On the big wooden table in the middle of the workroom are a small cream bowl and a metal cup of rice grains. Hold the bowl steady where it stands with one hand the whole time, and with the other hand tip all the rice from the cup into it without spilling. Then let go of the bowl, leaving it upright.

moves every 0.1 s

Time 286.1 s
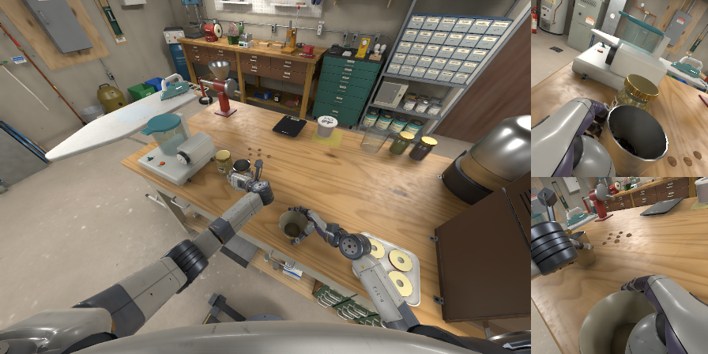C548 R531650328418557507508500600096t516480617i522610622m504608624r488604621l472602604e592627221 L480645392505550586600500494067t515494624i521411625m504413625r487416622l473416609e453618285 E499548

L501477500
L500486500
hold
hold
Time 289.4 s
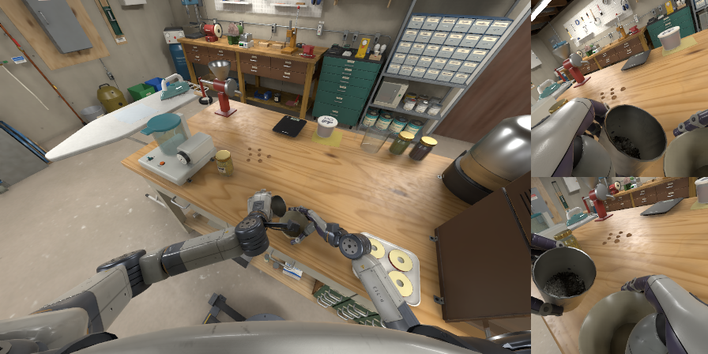C548 R531650328418557507508500600096t516479617i522610622m504608624r488604621l472602604e592627221 L510636336519592534500534406067t515494624i521412626m504413625r487417622l472416609e421617279 E499548

L518496496506522516500e499486520
L513496502508519517500e501485521
L511496505509516518500
L510497505510513518500
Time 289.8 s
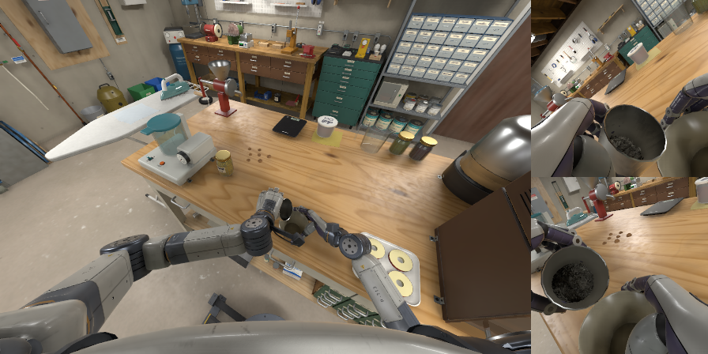C548 R531650328418557507508500600096t516479617i522610622m504608624r488604621l472602604e592627221 L515635337505591541468541415067t515494624i521412626m504413625r488417622l472416609e421611287 E499548

L509499503510511517500
L507500500510508515500
L507499500510507514500t501472497m500509499r500504500
L507499499510507512500
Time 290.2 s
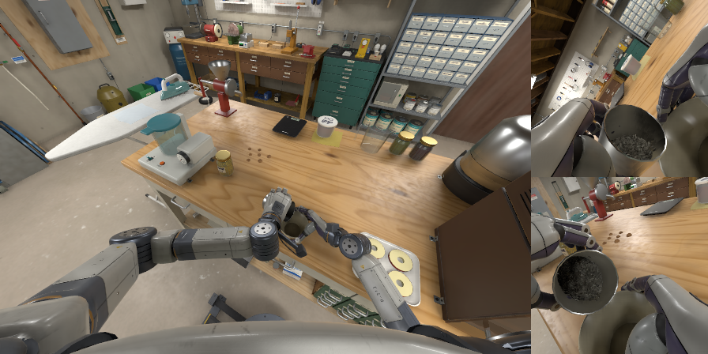C548 R531650328418557507508500600096t516479617i522610622m504608624r488604621l472602604e592627221 L518634338492584554449543426067t515494624i521412626m504413625r487417622l472416609e425609291 E499548

L507498499509506511500
L506498498508506510500e506494508
L506498499508506510500
L505498500509505509500
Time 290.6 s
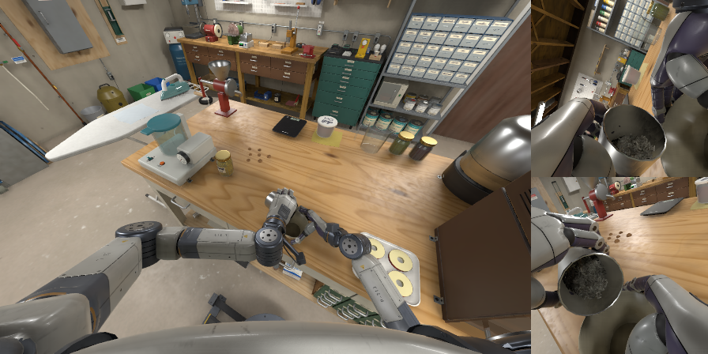C548 R531650328418557507508500600096t516479617i522610622m504608624r488604621l472602604e592627221 L520633338486575565437544436067t516494624i521412626m504413625r487418622l472416609e427607294 E499548

Ri499496501 L505498499509505509500
L505497498509505509500
Rt499501501 L506496497509506509500
L507497497509506509500
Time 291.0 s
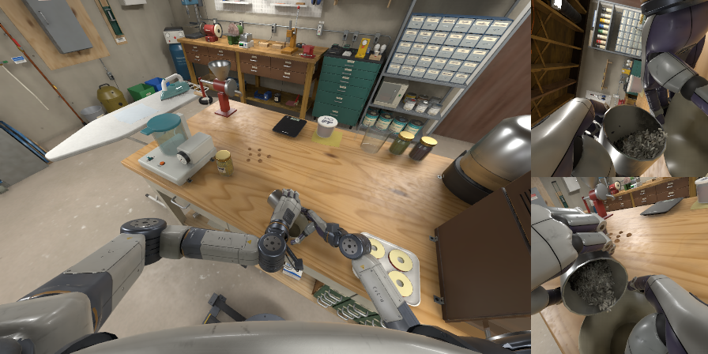C548 R531650328418557507508500600096t516479618i522609622m504608624r488604621l472602604e592627221 L522632338483564575427543447067t516494624i521412626m504413625r487418622l472416609e429606296 E499548

L506498497509506509500
L505498497510505508500e504495506
L505498497510505508500
L505498496510505508500
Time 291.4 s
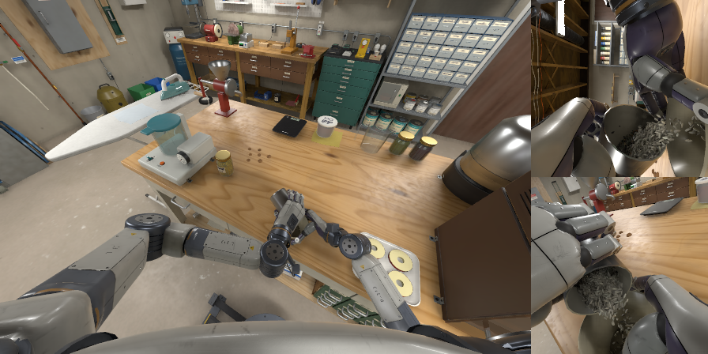C548 R531650328418557507508500600096t515479618i522609622m504608624r488604621l472602604e592627221 L525631337482551584419540458067t516494624i521412626m504413625r487418622l472416609e431604298 E499548

L505499495510506508500
Rt500504501i499496502m500498501r500498500l500499500 L505499494510506508500
L505499495510505507500
Rt500503501 L505499495510505507500
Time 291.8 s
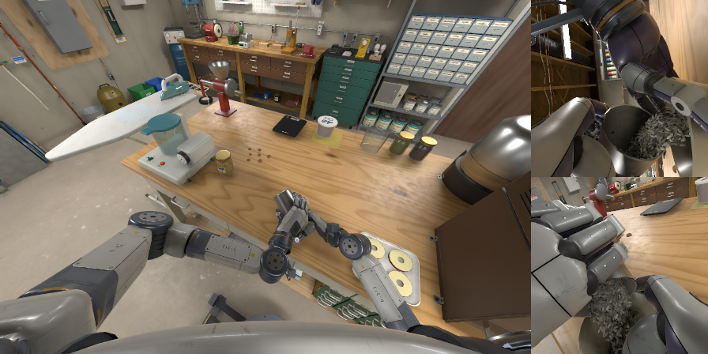C548 R531650328418557507508500600096t515481618i522610622m504606625r488603621l473598605e592627221 L527630335484536592412537470067t516494624i521412626m504413625r487418622l472416609e432603299 E499548

Rt500501501 L504500496509505506500
Ri499494502 L502500497506503504500
hold
hold
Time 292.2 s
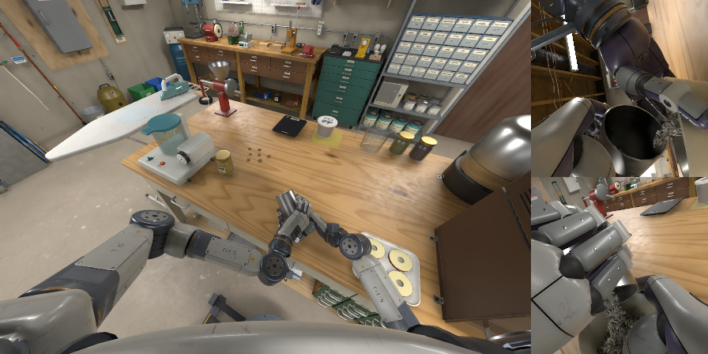C548 R531650328418557507508500600096t515480618i522609622m504606625r488602621l473597606e592627221 L528629334486529595409535476067t516494624i521412626m504413625r487418622l472416609e433603299 E499548

hold
hold
hold
hold
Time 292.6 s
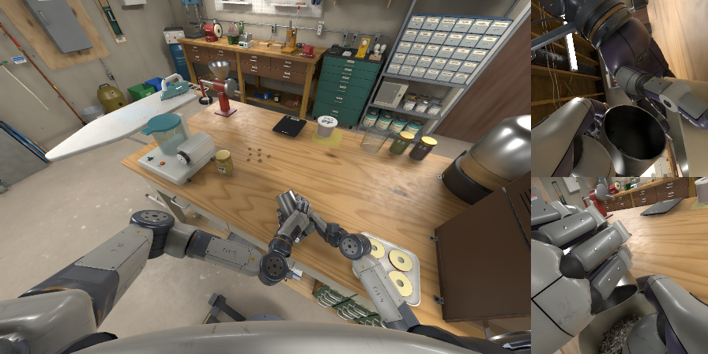C548 R531650328418557507508500600096t515480618i522609622m504606625r488602621l473597606e592627221 L528629334486529595409535476067t516494624i521412626m504413625r487418622l472416609e433603299 E499548

hold
hold
hold
hold
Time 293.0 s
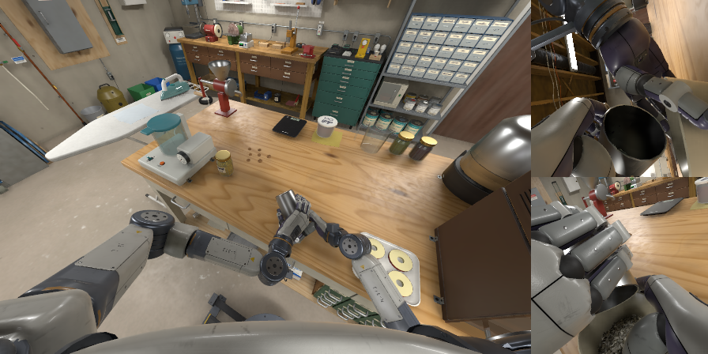C548 R531650328418557507508500600096t515480618i522609622m504606625r488602621l473597606e592627221 L528629334486529595409535476067t516494624i521412626m504413625r487418622l472416609e433603299 E499548

L499500501499500500500
L497500503494497497500e499499501
L495500505489494493500
Rt501502501i498495502 L494500506486492490500
